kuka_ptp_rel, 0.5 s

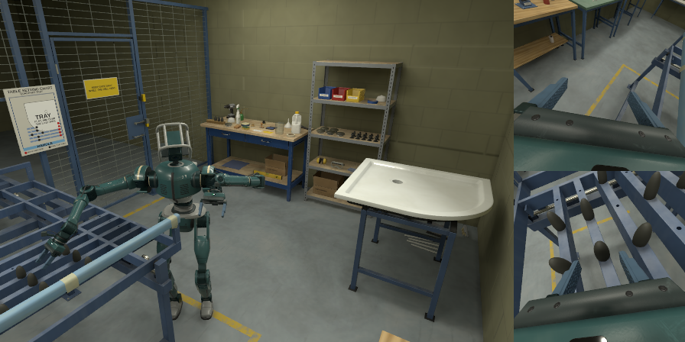R joints 76 67 -89 76 -140 51 72, 600 -584 94, 58 -49 -64, -65 -76 -1, 70. L joints 103 77 -81 130 -119 66 55, 492 278 319, 85 -9 -52, -10 -99 1, 110. Torso joints 390. Base. Camera 1939 493 1141, -93 1 -37, 1 100 0

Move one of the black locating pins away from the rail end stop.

R: PTP_REL {A1 -1.98, A2 -8.07, A3 -4.49, A4 -17.21, A5 3.03, A6 -10.99, A7 -1.82}
R: GRIP(60.1)
L: PTP_REL {A1 0.27, A2 -0.09, A3 0.19, A4 -0.15, A5 0.40, A6 0.24, A7 -0.20}
SET_torso({t1 -2.2})
